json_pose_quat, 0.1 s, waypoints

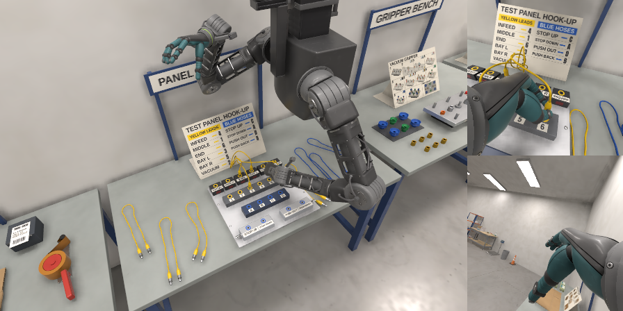R 439 58 737, 47 60 -65, 63 28 72, 96, tips 15 -12 123, 21 106 124, 4 106 125, -13 107 122. L 87 -8 86, -52 -39 -76, -64 77 5, 2, tips 16 -35 124, 16 -58 125, 7 -45 63, -10 -43 56. Base. Camera 481 895 1109, -14 -72 -68, -96 27 -9
{"right": {"position": [0.439, 0.058, 0.737], "rotation": [0.073, 0.432, 0.798, 0.414], "gripper": 0.096, "thumb": [0.015, -0.012, 0.123], "index": [0.021, 0.106, 0.124], "middle": [0.004, 0.106, 0.125], "ring": [-0.013, 0.107, 0.122]}, "left": {"position": [0.087, -0.008, 0.086], "rotation": [0.334, 0.325, -0.879, 0.098], "gripper": 0.002, "thumb": [0.016, -0.035, 0.124], "index": [0.016, -0.058, 0.125], "middle": [0.007, -0.045, 0.063], "ring": [-0.010, -0.043, 0.056]}, "base": [0.000, 0.000, 0.000]}

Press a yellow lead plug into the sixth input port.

{"right": {"rotation": [0.071, 0.434, 0.799, 0.411]}, "left": {"position": [0.086, -0.008, 0.085], "rotation": [0.334, 0.324, -0.880, 0.098], "gripper": 0.000, "thumb": [0.016, -0.055, 0.117], "index": [0.020, -0.038, 0.116]}}
